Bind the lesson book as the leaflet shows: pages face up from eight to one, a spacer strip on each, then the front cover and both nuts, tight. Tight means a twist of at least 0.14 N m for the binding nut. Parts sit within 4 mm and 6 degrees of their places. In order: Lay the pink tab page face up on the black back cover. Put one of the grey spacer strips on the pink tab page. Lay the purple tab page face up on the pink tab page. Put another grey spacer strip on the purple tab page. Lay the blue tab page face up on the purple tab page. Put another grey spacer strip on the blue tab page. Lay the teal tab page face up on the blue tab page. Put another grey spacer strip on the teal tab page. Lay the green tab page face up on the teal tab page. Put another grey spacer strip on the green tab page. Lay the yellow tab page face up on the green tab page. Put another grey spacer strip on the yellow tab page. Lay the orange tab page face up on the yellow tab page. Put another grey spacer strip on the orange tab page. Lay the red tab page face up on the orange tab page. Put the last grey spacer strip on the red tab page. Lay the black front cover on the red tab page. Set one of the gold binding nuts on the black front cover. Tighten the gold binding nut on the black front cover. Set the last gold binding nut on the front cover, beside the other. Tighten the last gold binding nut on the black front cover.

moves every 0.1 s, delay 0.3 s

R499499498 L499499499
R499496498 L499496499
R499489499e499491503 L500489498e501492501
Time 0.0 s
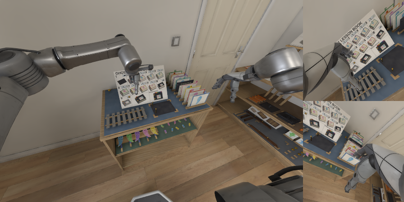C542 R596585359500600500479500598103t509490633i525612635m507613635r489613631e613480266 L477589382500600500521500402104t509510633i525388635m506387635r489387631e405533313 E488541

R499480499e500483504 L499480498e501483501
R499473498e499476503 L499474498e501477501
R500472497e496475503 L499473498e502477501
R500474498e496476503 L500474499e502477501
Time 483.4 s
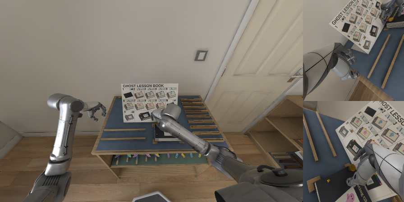C542 R509650358503600503435500576047t512507634i516594635m507547580r489543571e588634291 L416629354501600501450501413033t515474634i526425635m507425636r489457571e403631267 E488541

R501499500499470500500
R501498500499469500500
R501498500499469500500
R500499500500470500500
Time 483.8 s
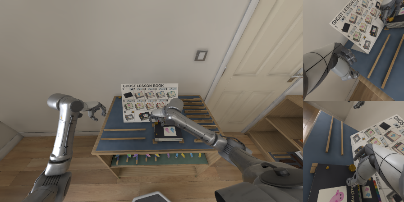C542 R509650359503600503409501542047t512507634i516594635m507547580r489543571e598625299 L416629354501600501450501413033t515474634i526425635m507425636r489457571e403631267 E488541

R500499499500470500500
R500498499499470500500
R500498499499470499500
R500499499499469499500
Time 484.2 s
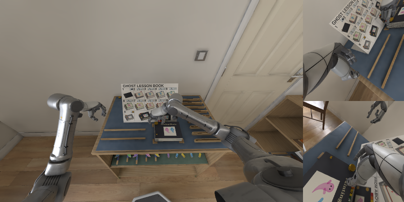C542 R509650359502600505400502500047t512507634i516594635m507547580r489543571e602615308 L416629354501600501450501413033t515474635i526425635m507425636r489457571e403631266 E488541

R500499499499469499500
R500498499499470499500
R500498499500470499500
R500499499500470499500
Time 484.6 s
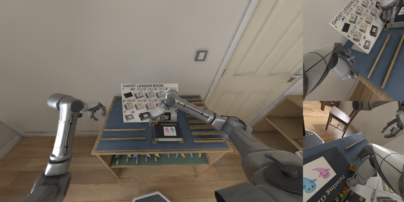C542 R509650359501600505409503458047t512507634i516594635m507547580r489543571e599607316 L416629354501600501450501413033t515474634i526425635m507425636r489457571e403631266 E488541

R500499499499470499500
R500499499499470499500
R500499499500476499500
R499499499500487499500
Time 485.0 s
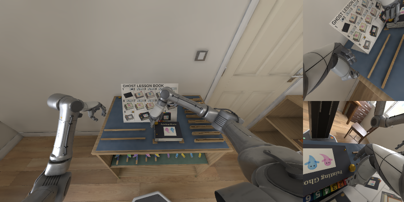C542 R509650359500600505435504424047t512507634i516594635m507547580r489543571e592602324 L416629354501600501450501413033t515474634i526425635m507425636r489457571e403631266 E488541

hold
hold
R501499499
hold
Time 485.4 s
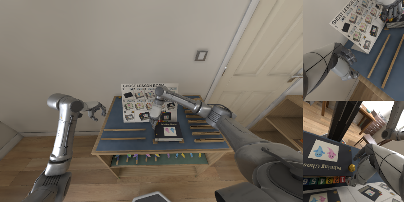C542 R508650359499600505458504410047t512507634i516594635m507547580r489543571e585599329 L416629354501600501450501413033t515474635i526425635m507425636r489457571e403631266 E488541

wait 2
Rt501503500i500497500
Rt501504500i500495500
hold
Rt501504500i500495500
Ri500495500
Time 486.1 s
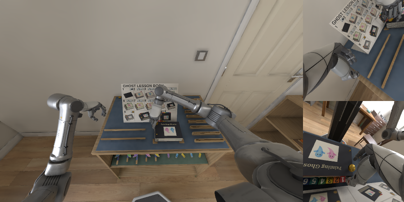C542 R508650359500600504457504410044t512509634i516592635m507547580r489543571e585599329 L416629354501600501450501413033t515474634i526425635m507425636r489457571e403631266 E488541

Rt501503500i500495500
Rt501503500i500495500
Ri500495500
Rt500502500i500495500
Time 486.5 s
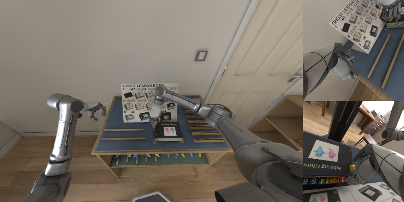C542 R508650359500600504457504410037t512513634i516585636m507547580r489543571e585599329 L416629354501600501450501413033t515474634i526425635m507425636r489457571e403631266 E488541

Rt501502500i500495500
Rt501503500i500495500
Rt501504500i500495500
Rt501504501i500495500
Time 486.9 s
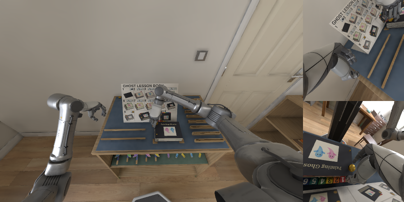C542 R508650359500600504457504410031t513516634i517579636m507547580r489543571e585599329 L416629354501600501450501413033t515474634i526425635m507425636r489457571e403631266 E488541

Rt501504501i500495500
Rt501504500i500494500
Rt501506500i500494500
Rt501506500i500494500
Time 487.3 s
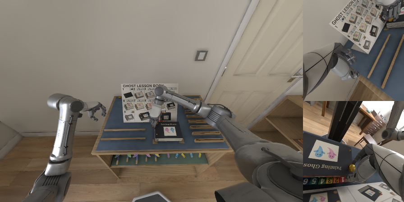C542 R508650359500600504457504410023t514521634i517573636m507547580r489543571e585599329 L416629354501600501450501413033t515474635i526425635m507425636r489457571e403631266 E488541

Rt501505500i500499499
Rt501505500i500500499
Rt501505500
Rt501505500
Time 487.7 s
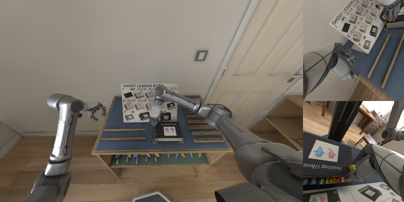C542 R508650359500600504457504410014t515527634i517569636m507547580r489543571e585599329 L416629354501600501450501413033t515474634i526425635m507425636r489457571e403631266 E488541

Rt500502499i500498499
Rt501506498i501493498m500500498r500500499
Rt501508498i501491498m500500496r500500497
Rt501508498
Rt501508498m500500497r500500497
Rt501508498m500500497r500500497
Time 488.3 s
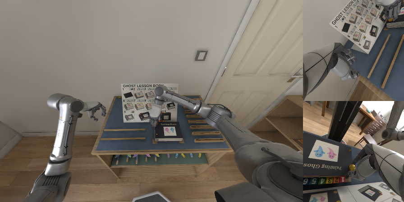C542 R508650359500600504457504410010t515532634i517569635m507547579r489543570e585599329 L416629354501600501450501413033t515474635i526425635m507425636r489457571e403631266 E488541

Rt500508498m500500497r500500497
Rt500508498m500500497r500501497
Rt500508498m500500497r500501497
hold
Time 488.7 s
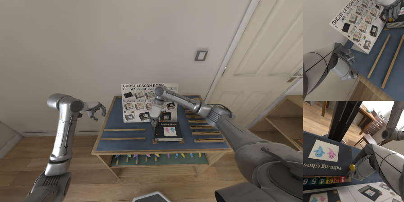C542 R508650359500600504457504410010t515532634i517569635m507548574r489543566e585599329 L416629354501600501450501413033t515474634i526425635m507425636r489457571e403631266 E488541

Rt500508498m500500497r500501497
hold
Rt500508498m500501497r500501498
hold
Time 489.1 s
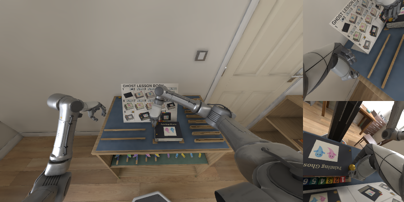C542 R508650359500600504457504410010t515532634i517569635m507548571r489544563e585599329 L416629354501600501450501413033t515474634i526425635m507425636r489457571e403631266 E488541

hold
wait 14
R501499499501507500500
R500499499501519500500
R501499499500529501500
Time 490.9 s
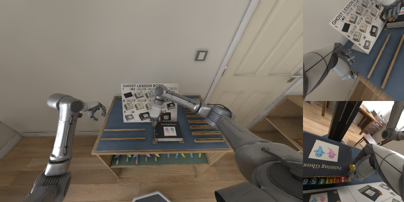C542 R508650359500600504457504410010t515532634i517569635m507549568r489545560e585599329 L416629354501600501450501413033t515474635i526425635m507425636r489457571e403631266 E488541

R501499499500532501500
R501499499500533501500
R501499499501533501500
R500499499501533502500
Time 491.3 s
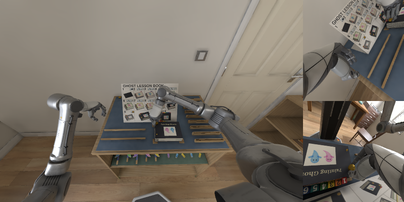C542 R509650359501600505438504422010t515532634i517569635m507549568r489545560e589601326 L416629354501600501450501413033t515474634i526425635m507425636r489457571e403631266 E488541

R500499499501533502500
R500499499500533502500
R500499498500533501500
R500500499501533501500
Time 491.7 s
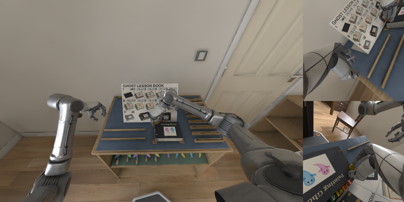C542 R509650359502600504409504458010t515532634i517569635m507549568r489545560e598606318 L416629354501600501450501413033t515474634i526425635m507425636r489457571e403631266 E488541

R500500499501532501500
R500499498501526501500
R500499498501514501500
hold
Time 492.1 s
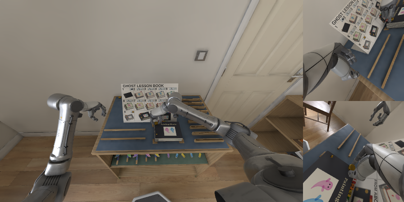C542 R509650359502600503400502503010t516532634i517569635m507549568r489545560e603612310 L416629354501600501450501413033t515474634i526425635m507425636r489457571e403631266 E488541

hold
hold
Rt500504499i500496499r500501500
Rt500499500i500499500r500499500
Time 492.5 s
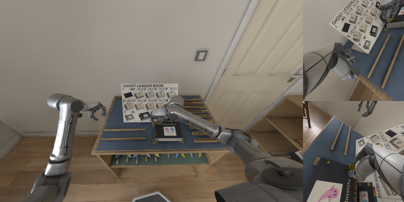C542 R509650359502600503404501527010t516532634i517569635m507549568r489545560e603617305 L416629354501600501450501413033t515474635i526425635m507425636r489457571e403631266 E488541

Ri500501500r500499500
hold
Rt500499500i500501500r500501500
Ri500501500
Rt499495500i500505500m500500501r500500501
Rt499492500i500508500m500499506r500498505
Rt498490500i500510500m500498508r500497507
Rt498489500i500511500m500499508r500499506
Rt498489500i500511500m500500506r500500505
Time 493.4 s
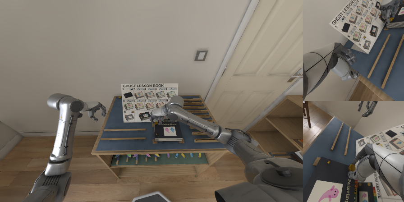C542 R509650359502600503404501526017t515527634i516574636m507548568r489545561e603617305 L416629354501600501450501413033t515474635i526425635m507425636r489457571e403631266 E488541

Rt498489500i500511500r500500504
Ri500508500m500500502r500500503
hold
hold
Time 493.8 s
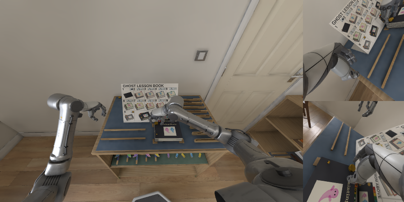C542 R509650359502600503404501526038t512514634i516588636m507547578r489543569e603617305 L416629354501600501450501413033t515474635i526425635m507425636r489457571e403631266 E488541

hold
hold
hold
Rm500500501
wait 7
R499499499
hold
hold
hold
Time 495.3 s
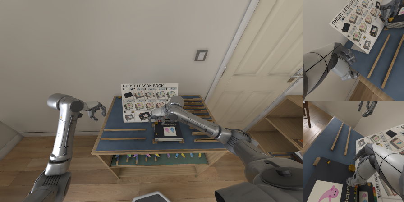C542 R509650359502600503404501526046t512508634i516594636m507547580r489543571e603617305 L416629354501600501450501413033t515474634i526425635m507425636r489457571e403631266 E488541

Rt500501500i500498500
Rt500503500i500496500
hold
Rt500503500i500496500
Rt500502500i500496500
Rt500502500i500496500
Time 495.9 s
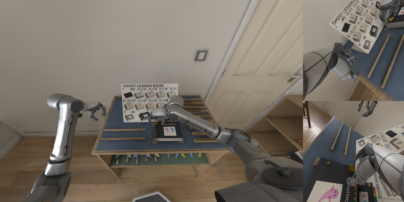C542 R509650359502600503404501526043t512510634i516591636m507547580r489543571e603617305 L416629354501600501450501413033t515474634i526425635m507425636r489457571e403631266 E488541

Rt500502500i500496500
Ri500495500
Rt500502500i500495500
Rt500502500i500494500
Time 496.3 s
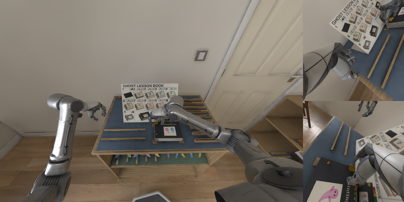C542 R509650359502600503404501526038t512512634i516587636m507547580r489543571e603617305 L416629354501600501450501413033t515474635i526425635m507425636r489457571e403631266 E488541

Rt500502500i500494500
Rt501503500i500494500
Rt501503500i500494500
Rt501504500i500494500
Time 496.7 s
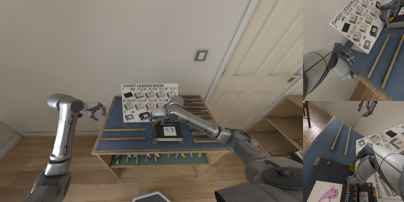C542 R509650359502600503404501526034t513514634i516581636m507547580r489543571e603617305 L416629354501600501450501413033t515474635i526425635m507425636r489457571e403631266 E488541

Rt501505500i500494500
Rt501505500i500494500
Rt501505500i500493500
Rt501505500i500495500
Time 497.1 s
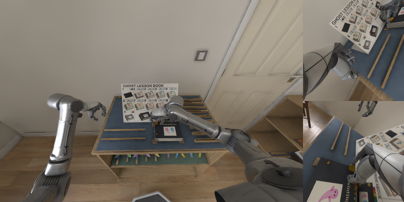C542 R509650359502600503404501526025t513518634i516572636m507547580r489543571e603617305 L416629354501600501450501413033t515474634i526425635m507425636r489457571e403631266 E488541

Rt501505500i500499499
Rt501505500
Rt501505500
Rt501505500
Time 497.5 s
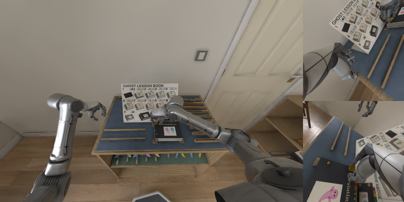C542 R509650359502600503404501526017t514524634i516568637m507547580r489543571e603617305 L416629354501600501450501413033t515474634i526425635m507425636r489457571e403631266 E488541

Rt501505500
Rt500501500i500498500
Rt500505498i501493498m500500498r500500499
Rt501510497i502488497m500500496r500500497
Rt501513497i502486496
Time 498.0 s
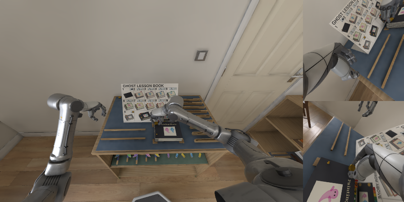C542 R509650359502600503404501526011t515530634i516569636m507547580r489543571e603617305 L416629354501600501450501413033t515474634i526425635m507425636r489457571e403631266 E488541

Rt501512497m500500497r500500497
Rt501512497m500500497r500500497
Rt501512497m500500497r500500497
Rt501512497m500500497r500500497
Rt501512497m500500497r500501497
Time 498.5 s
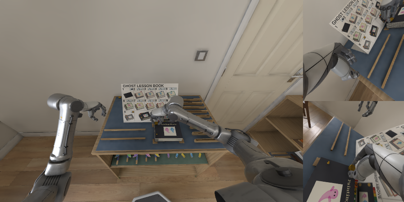C542 R509650359502600503404501526010t515531634i516567635m507547576r489543567e603617305 L416629354501600501450501413033t515474634i526425635m507425636r489457571e403631266 E488541

Rt501512497m500500497r500501497
Rt501512497m500500497r500501497
Rt501512497m500500497r500501498
Rt501512497r500501499
